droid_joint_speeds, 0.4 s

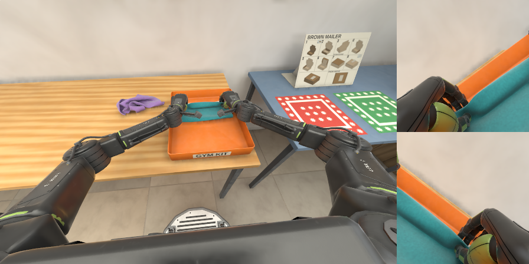R joints 59 44 -77 88 0 -34 79, 664 -191 39, 53 12 -84, 83 11 54, 6, tips 17 40 122, 21 61 126, 4 60 125, -12 55 122, -27 56 109. L joints 59 19 -77 80 -6 -51 80, 666 15 39, 54 -11 -83, -83 10 -55, 9, tips 16 -39 122, 21 -63 125, 4 -63 125, -12 -59 122, -28 -60 109. Torso joints 364. Base. Head -5 52. Camera 98 -8 526, 61 -5 -79, -9 -100 0

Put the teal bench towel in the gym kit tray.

[0.26, -0.01, -0.28, -0.07, 0.43, -0.02, -0.13, 1.00, 0.000, 0.000, 0.000, 0.000, 0.000, 0.000, 0.000, 0.000, 0.000, 0.000, 0.000, 0.000, 0.000, 0.000, 0.000, 0.10, -0.03, -0.02, -0.08, 0.37, -0.02, -0.19, 1.00, 0.000, 0.000, 0.000, 0.000, 0.000, 0.000, 0.000, 0.000, 0.000, 0.000, 0.000, 0.000, 0.000, 0.000, 0.000, 0.001, 0.000, 0.000, 0.000, 0.00, 0.00]
